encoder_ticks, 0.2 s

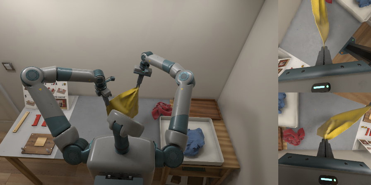R joints 117 16 -115 70 -47 79 45, 684 -40 398, -9 23 -97, 1 97 23, 2. L joints 141 37 -126 123 -58 64 22, 486 166 397, 7 -9 -99, -72 -69 1, 2. Torso joints 771. Base. Camera -355 -85 1349, 71 2 -70, 5 -100 2
3382,2228,743,2842,1519,2943,2555,2,3650,2466,613,3447,1383,2779,2299,2,771,0,0,2048

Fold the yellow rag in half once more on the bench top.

3367,2236,758,2844,1551,2958,2556,0,3622,2523,624,3410,1344,2838,2122,0,771,0,0,2048
